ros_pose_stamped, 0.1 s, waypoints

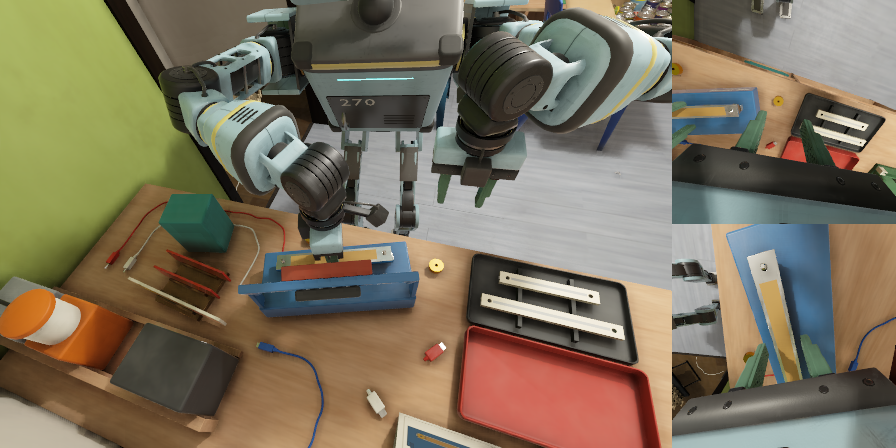R 567 -48 108, 0 0 -100, 98 18 0, 46. L 499 165 203, 0 0 -100, 9 100 0, 48. Camera 842 56 624, -54 -17 -82, -14 98 -11
right_pose: {position: {x: 0.5671, y: -0.0477, z: 0.1080}, orientation: {x: -0.641, y: -0.768, z: 0.001, w: 0.001}}
right_gripper: {position: 0.0459}
left_pose: {position: {x: 0.4991, y: 0.1651, z: 0.2029}, orientation: {x: -0.043, y: -0.999, z: 0.001, w: 0.002}}
left_gripper: {position: 0.0479}

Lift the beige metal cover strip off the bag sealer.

right_pose: {position: {x: 0.5671, y: -0.0476, z: 0.1020}, orientation: {x: -0.639, y: -0.770, z: -0.002, w: 0.000}}
left_pose: {position: {x: 0.4993, y: 0.1647, z: 0.2023}, orientation: {x: -0.043, y: -0.999, z: 0.001, w: 0.002}}
